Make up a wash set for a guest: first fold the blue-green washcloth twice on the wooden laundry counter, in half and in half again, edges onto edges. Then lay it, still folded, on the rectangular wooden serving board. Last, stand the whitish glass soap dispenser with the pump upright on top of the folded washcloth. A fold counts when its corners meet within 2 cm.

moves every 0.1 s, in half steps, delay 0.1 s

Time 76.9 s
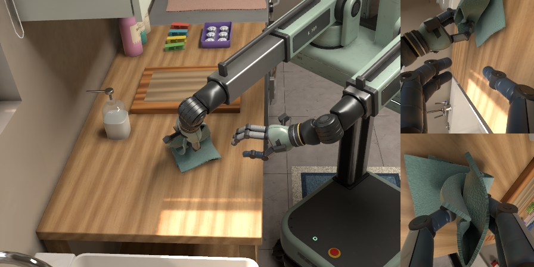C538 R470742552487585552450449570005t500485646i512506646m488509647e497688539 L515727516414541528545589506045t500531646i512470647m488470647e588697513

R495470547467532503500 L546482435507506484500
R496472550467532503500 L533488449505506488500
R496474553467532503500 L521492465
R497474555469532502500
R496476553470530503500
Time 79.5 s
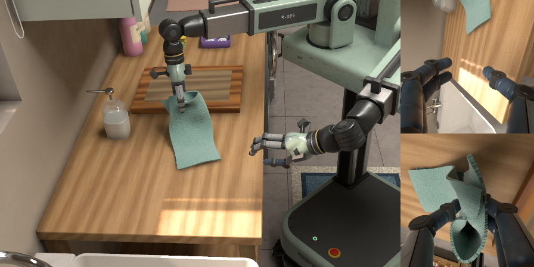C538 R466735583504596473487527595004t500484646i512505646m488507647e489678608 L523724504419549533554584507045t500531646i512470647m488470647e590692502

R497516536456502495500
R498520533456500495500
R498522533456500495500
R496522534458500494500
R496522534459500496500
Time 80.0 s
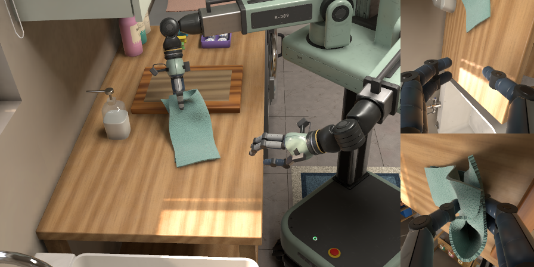C538 R465739590507583445489556582004t500484647i512504646m488506646e487688627 L523724504419549533554584507045t500531646i512470647m488470647e590692502

R496522537461500497500
R496524534466500496500
R497520532470500496500
R498516524477500497500
R500510516
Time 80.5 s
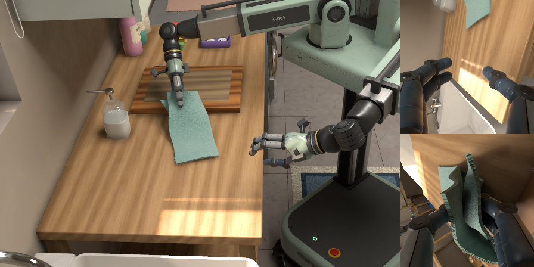C538 R464743596510566425491575565004t500484647i512504646m488506646e484700641 L523724504419549533554584507045t500531646i512470647m488470647e590692502

Rt500512495
hold
hold
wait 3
R503500501498500501500
L499502503499500498500t500508500i500492500m500492500
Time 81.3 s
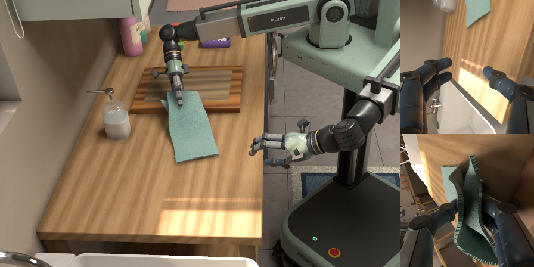C538 R463744598510563423492578562004t500484647i512504646m488505646e484701643 L523724504419549533554584507045t500531646i512470647m488470647e590692502

L493506511498498492500t500513500i500487500m500487500
L481510523497496486500
L469514534494496478500
L457518545492494470500
L449520552489492465500
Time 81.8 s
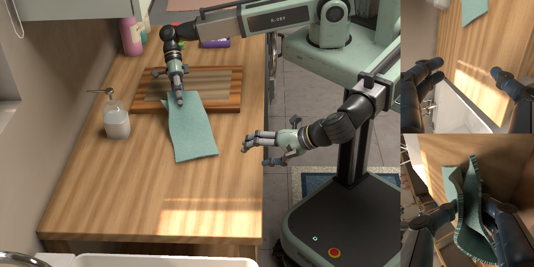C538 R464744598510562422492578562004t500484647i512504646m488505646e484701643 L518726509425559530563577506070t500544646i512458647m488457647e584689508

L443522558490490462500
L441522561489490460500
L439522562489490460500
L437524563488490459500
L437524563488492459500
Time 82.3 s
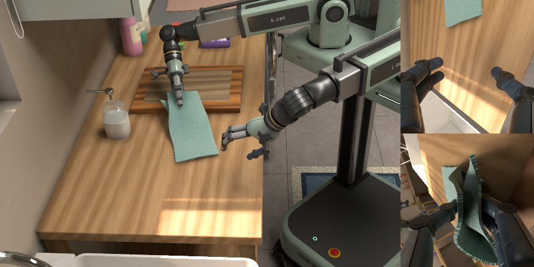C538 R464744598510562422492578562004t500484647i512504646m488505646e484701643 L506732521444580520582557505070t500544646i512457647m488457647e564683521

L437524563488492459500
L438526565488490459500
L438526565488490459500
L438526565488490459500
L437526563489492460500
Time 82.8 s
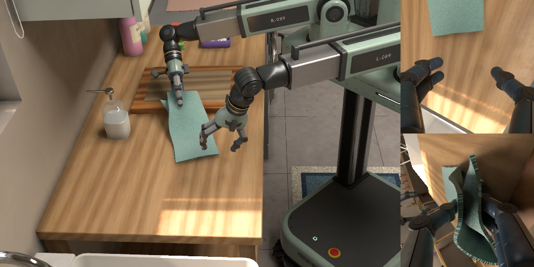C538 R463744598510562422492578562004t500484647i512504646m488505646e484701643 L492738535470595510595529508070t500544646i512457647m488457647e537680536

L437528563489492460500
L437536568489492460500
L441544570490492462500
L454554565491494473500
L472556555495496482500
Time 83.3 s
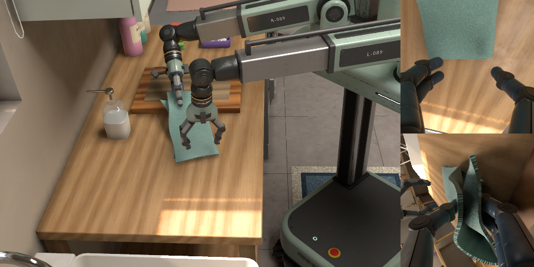C538 R463744598510562422492578562004t500484647i512504646m488505646e484701643 L480746549497600501599503512070t500544646i512457647m488457647e509684551

R503500498 L489550541
L496538530
L502524515
hold
hold
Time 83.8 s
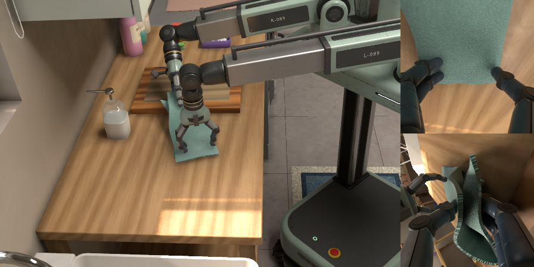C538 R464744597510562422492578562004t500484647i512504646m488505646e484701643 L478753555500600500599500513070t500544646i512457647m488457647e505690557

hold
L502500499
L502502499
L502506499
L502510499
L502512499
L502512499
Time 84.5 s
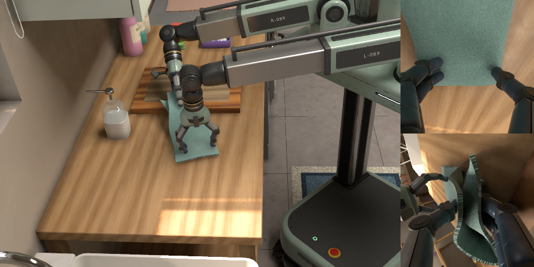C538 R464744597510562422492578562004t500484647i512504646m488505646e484701643 L478754555500600500599500513070t500544646i512457647m488457647e505691557

L502510499
L502512499
L503512501
L502500499
hold
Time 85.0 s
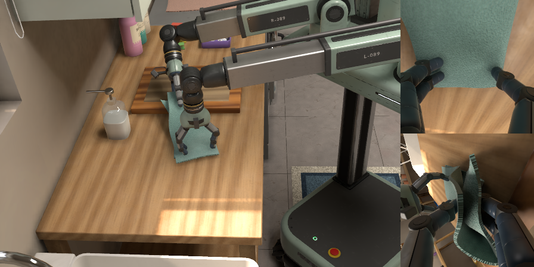C538 R464744598510562422492578562004t500484647i512504646m488505646e484701643 L478755554499600500599501513070t500544646i512458646m488458647e505692557

Li500499500
hold
Li500498500
Lm500499500
R503500498 L504502500
R506500494 L506502494
R511500487 L511504487i500498501m500499500
R518500476 L518504476
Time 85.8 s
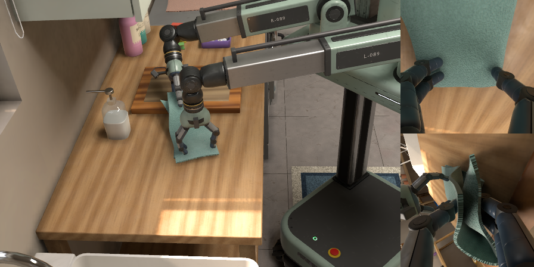C538 R464744597510562422492578562004t500484647i512504646m488505646e485701642 L478755554500600500599500513071t500544646i512457646m488457647e505692556

R525500467 L526504465
R533500456 L533502453
R538500449 L538504446t500499500m500501500
R541500442 L541504440t500494500i500504500m500504500
R541500440 L544504436t500490499i500508500m500508500
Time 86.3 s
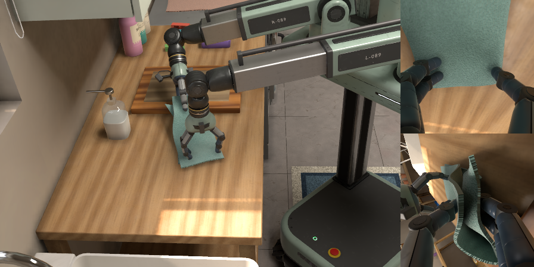C538 R469744589510562422492578562004t500484647i512504646m488505646e491701635 L483755546499600500599500513071t500544646i512455647m488456647e511692548

R541500440 L544502436t500489498i500509499m500509499
R541500442 L541502440t500493499i500508499m500508499
R536500450 L537502447t500496500i500506500m500506500
R530500460 L533502456
R523500468 L525502467i500503500
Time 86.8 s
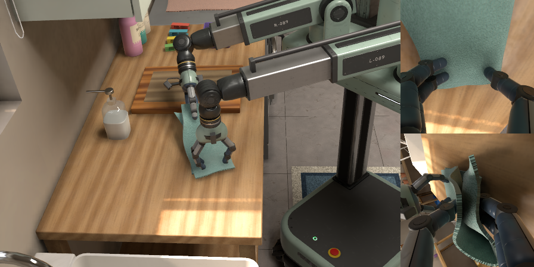C538 R478744576510562422492578562004t500484647i512504646m488505646e498701626 L492755533500600500599500513050t500532645i512465646m488467646e518692539

R516500479 L518500476i500503500m500502500
R511500487 L511490487i500502500
R506502494 L506476494
R504506500 L503454498
R502510503 L507432496t500508501i500495501m500493501
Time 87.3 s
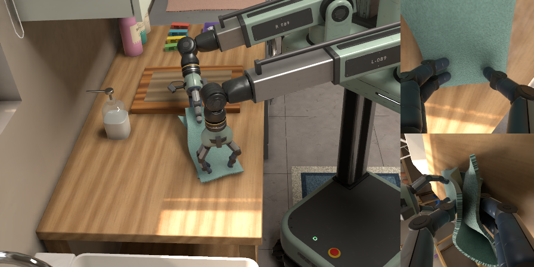C538 R479744573510562422492578562004t500484647i512504646m488505646e500701624 L494753530500600500599500513047t500532645i512467646m488468646e520689536

R502516503 L521414484t500512501i500490501m500489501
R500520504 L541408467i500491500m500490500
R503522505 L570424446t500506500
R503522505 L592446431
R503520505 L604466420
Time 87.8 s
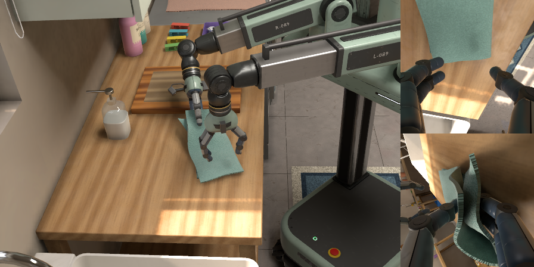C538 R479747574510562422492578562004t500484647i512504646m488505646e499704624 L501736524500600500599500513069t500543646i512457647m488457647e529675530

R502520503 L609474417
R502518503 L610478414
R501514502 L612478413
L612478413
R503504501 L613478415
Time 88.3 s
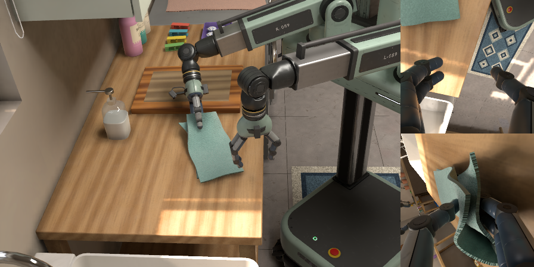C538 R479751575510562422492578562004t500484647i512504646m488505646e499707625 L524730507500600500599500513070t500544646i512457647m488457646e550671516

L613478415500500500500
L609480417
L598482426
L583486436
L565488452
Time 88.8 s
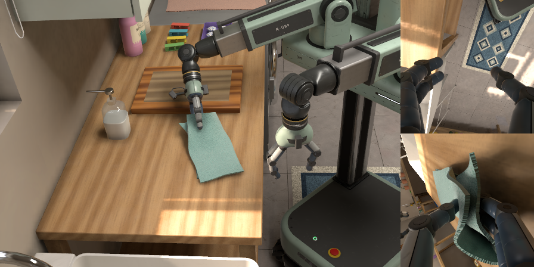C538 R479751575510562422492578562004t500484647i512504646m488505646e499707625 L545726490499600501599501513070t500544646i512457647m488457646e568668504

L546492464
L528496480
hold
hold
hold
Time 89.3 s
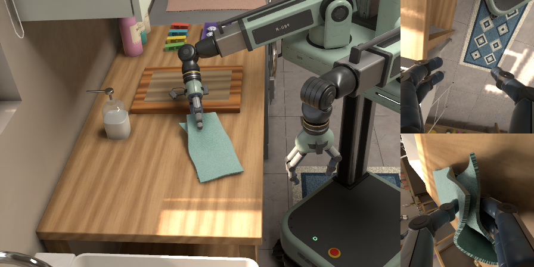C538 R479751575510562422492578562004t500484647i512504646m488505646e499707625 L553724484500600500599500513070t500544646i512457647m488457646e573667500

hold
R503496498t500509496i500498499m500497499
R504494495t500501497i500508500m500507500
R503494494t500493499i500517501m500517501
R503496494t500490499i500519501m500518500
Rm500514501
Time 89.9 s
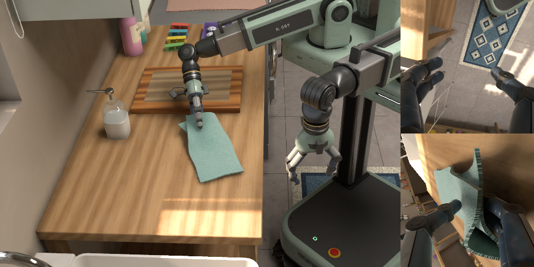C538 R479750575510562422492578562023t500478645i512518646m488518646e499706625 L553724484500600500599500513070t500544646i512457647m488457646e573667500

R502498499t500495500m500507500
hold
R502498503
R502498508
R501498511
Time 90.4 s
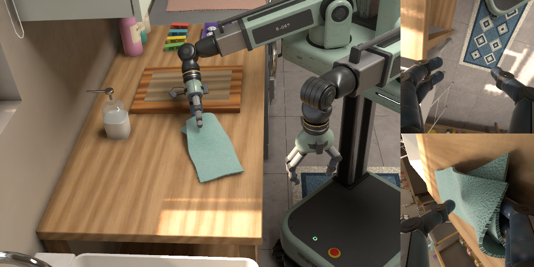C538 R479750575510562422492578562034t500474645i512525647m488525646e499706625 L553724484500600500599500513070t500544646i512457647m488457646e573667500

R501498513
R501498513
R501498513
R501500513
R501500511
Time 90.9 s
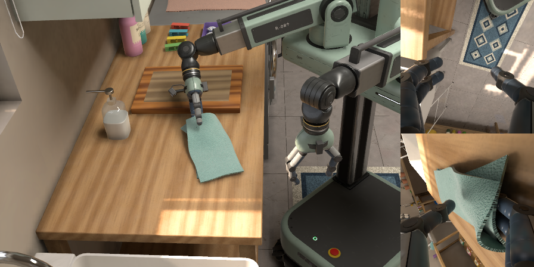C538 R479749578510562422492578562035t500474645i512525647m488525646e499705627 L553724484500600500599500513070t500544646i512457647m488457646e573667500

R502502508
hold
hold
hold
R502500499
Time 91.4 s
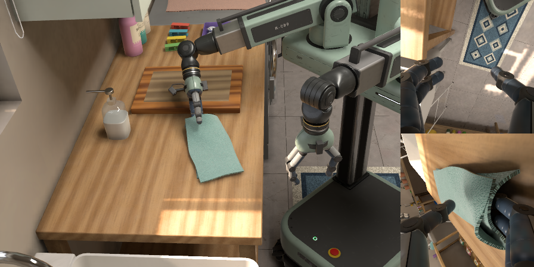C538 R479750579510562422492578562035t500474645i512525647m488525646e499706628 L553724484500600500599500513070t500544646i512457647m488457646e573667500

hold
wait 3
R503500501
Rt500503501
Rt500509498
Rt500510497
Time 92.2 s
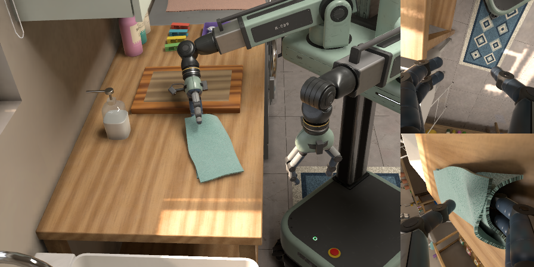C538 R479750579510562422492578562031t500477645i512525647m488525646e499705628 L553724484500600500599500513070t500544646i512457647m488457646e573667500

Rt500510496
Rt500510496
Rt500509496
Rt500508497
Rt500507497
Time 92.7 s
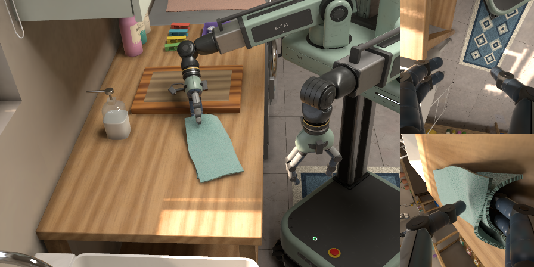C538 R479750579510562422492578562016t500492639i512525647m488525646e499705628 L553724484500600500599500513070t500544646i512457647m488457646e573667500

Rt500506498
Rt500506498
Rt500506498
Rt500506498
Rt500506497
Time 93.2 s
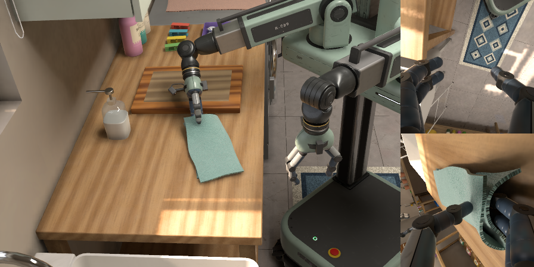C538 R479750579510562422492578562007t500501636i512525647m488526646e499705628 L553724484500600500599500513070t500544646i512457647m488457646e573667500

Rt500506497
Rt500506497
Rt500506497m500499500
Rt500506497
Rt500506497
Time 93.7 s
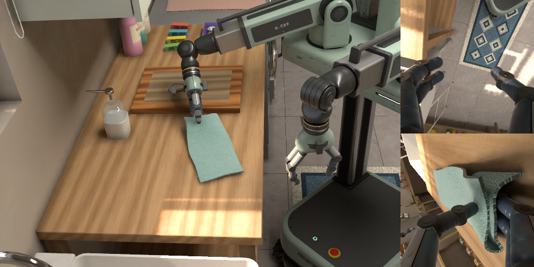C538 R479750579510562422492578562002t500507634i512527647m488527647e499705628 L553724484500600500599500513070t500544646i512457647m488457646e573667500

Rt500506497
Rt500507494
Rt500505496i500504500m500504500
Rt500507496
Rt500507496i500503500m500503500
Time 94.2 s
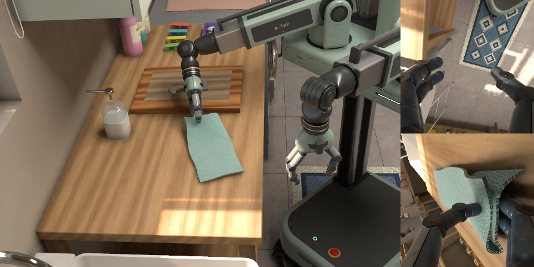C538 R479750579510562422492578562002t500512632i512531647m488531647e499705628 L553724484500600500599500513070t500544646i512457647m488457646e573667500

hold
hold
Rt500502498
hold
hold
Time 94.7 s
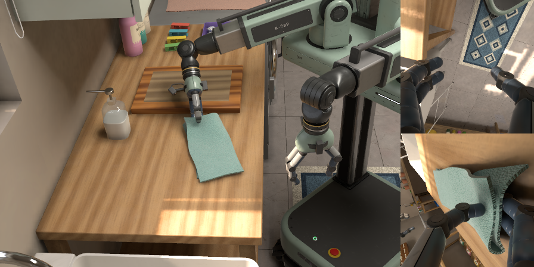C538 R479750579510562422492578562001t500516630i512534647m488534647e499705628 L553724484500600500599500513070t500544646i512457647m488457646e573667500

Rt500502498
hold
Rt500503498
hold
Rt500503497
hold
hold
Rt500496501
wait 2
Rt500497501
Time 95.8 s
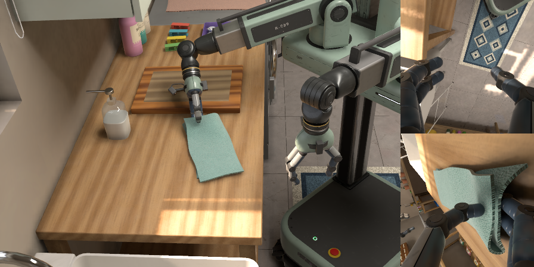C538 R479750579510562422492578562003t500513630i512533647m488533647e499705628 L553724484500600500599500513070t500544646i512457647m488457646e573667500

Rt500497501
Rt500497501
Rt500496501
hold
Rt500496501
Rt500496501
Rt500496502
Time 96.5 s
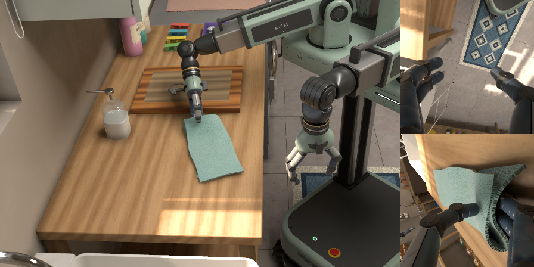C538 R479750579510562422492578562009t500506632i512533647m488533647e499705628 L553724484500600500599500513070t500544646i512457647m488457646e573667500

Rt500495503
Rt500495503
Rt500492505
Rt500491506i500497501m500497501
Rt500490505i500493499m500493499
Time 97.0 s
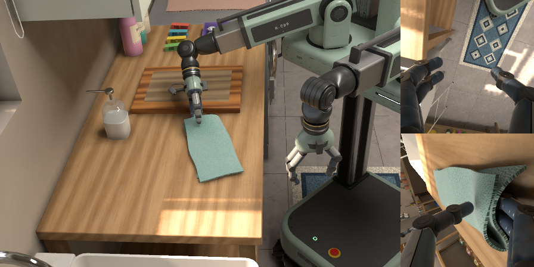C538 R479750579510562422492578562019t500496639i512532647m488532647e499705628 L553724484500600500599500513070t500544646i512457647m488457646e573667500

Rt500491504i500493499m500493499
Rt500491504i500493499m500493499
Rt500491503i500493498m500493498
Rt500491502i500493498m500493498
Rt500491502i500493498m500493498
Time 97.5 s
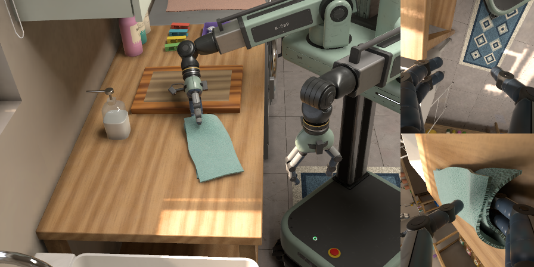C538 R479750579510562422492578562022t500483645i512522645m488523646e499705628 L553724484500600500599500513070t500544646i512457647m488457646e573667500

Rt500491502i500493498m500493498
Rt500491502i500494498m500494498
Rt500491502i500494498m500494498
Rt500492501i500494498m500494498
Rt500493500i500494497m500494497
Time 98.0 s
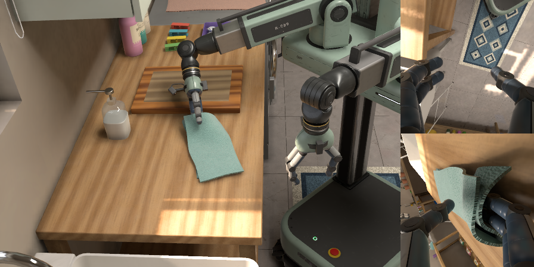C538 R479750579510562422492578562027t500470648i512513643m488513643e499705628 L553724484500600500599500513070t500544646i512457647m488457646e573667500

Rt500494499i500494497m500494497
Rt500494499i500494497m500494497
Rt500493500i500494497m500494497
Rt500493500i500494497m500494497
Rt500493500i500494497m500494497
